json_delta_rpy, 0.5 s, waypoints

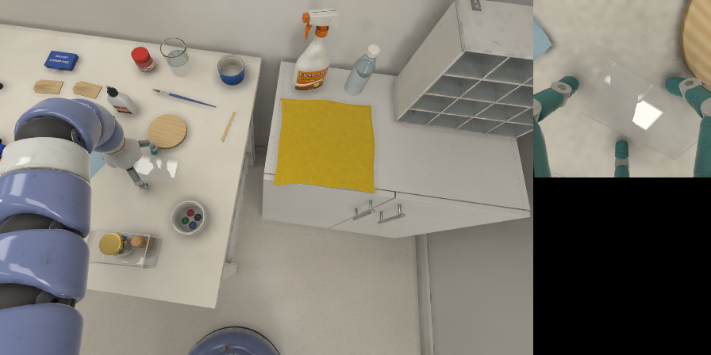R 854 -360 17, 6 6 -100, -68 -73 -8, 106, tips 0 -61 147, 52 30 146, -53 30 147. Camera 426 -494 710, 24 -21 -95, -60 -80 2

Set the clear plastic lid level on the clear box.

{"arm": {"position": {"x": 0.4, "y": 0.1, "z": -0.1}, "grip": 0.59, "thumb": {"thumb_x": 0.0, "thumb_y": 14.8, "thumb_z": 0.0}, "index": {"index_x": -4.4, "index_y": -2.3, "index_z": 0.5}, "middle": {"middle_x": 9.6, "middle_y": -5.1, "middle_z": 0.0}}}
